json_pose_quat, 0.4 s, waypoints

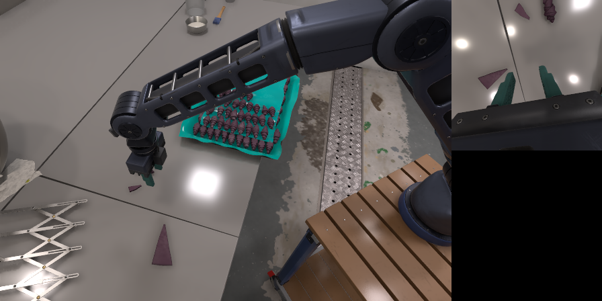R 570 647 995, 0 0 -100, 74 -67 0, 44. Camera 128 677 1630, 53 -30 -79, -47 -88 2
{"arm": {"position": [0.570, 0.647, 0.995], "rotation": [0.000, -0.914, -0.405, 0.001], "gripper": 0.044}}

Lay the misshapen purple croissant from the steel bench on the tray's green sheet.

{"arm": {"position": [0.686, 0.669, 0.911], "rotation": [0.001, -0.890, -0.457, 0.000]}}
